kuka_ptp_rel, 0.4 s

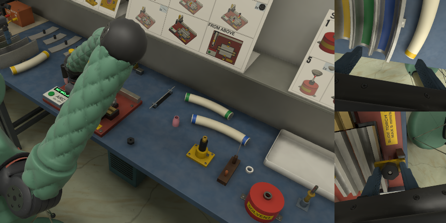R joints 150 15 -129 129 -44 49 158, 485 36 97, -1 1 -100, -99 -13 0, 39. L joints -54 86 81 114 99 -116 23, 507 651 167, 0 0 -100, 0 -100 0, 110. Torso joints 473. Camera -112 -808 992, 62 40 -68, 60 -79 8

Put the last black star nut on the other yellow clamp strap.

R: PTP_REL {A1 0.63, A2 1.18, A3 1.07, A4 -0.69, A5 1.35, A6 2.16, A7 -1.13}
